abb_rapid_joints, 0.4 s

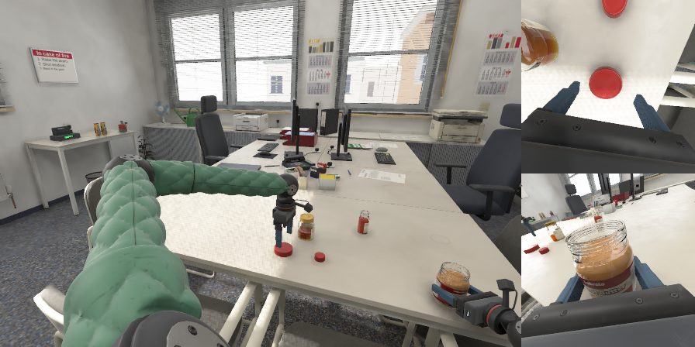R joints 52 -5 -59 64 -87 29 -52, 871 426 43, 22 96 -18, 97 -23 -1, 76. L joints 46 98 -60 96 94 -76 127, 543 836 69, 0 0 -100, -79 -62 0, 96. Torso joints 528. Camera 100 93 611, 40 86 -32, 91 -42 0
T_ROB_R: MoveAbsJ [52.3,-4.5,-58.7,64.2,-86.8,28.9,-52.5], vmax, fine, tool0;
T_ROB_R: g_MoveTo 76.3;
T_ROB_L: MoveAbsJ [46.2,98.1,-59.7,95.9,93.9,-76.1,127.0], vmax, fine, tool0;
T_ROB_L: g_MoveTo 95.6;
Set_torso [528.3];

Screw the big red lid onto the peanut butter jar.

T_ROB_R: MoveAbsJ [52.3,-4.6,-58.7,64.2,-86.7,28.9,-52.6], vmax, fine, tool0;
T_ROB_R: g_MoveTo 66.1;
T_ROB_L: MoveAbsJ [44.3,96.9,-61.6,94.2,93.7,-72.0,126.1], vmax, fine, tool0;
T_ROB_L: g_MoveTo 91.6;
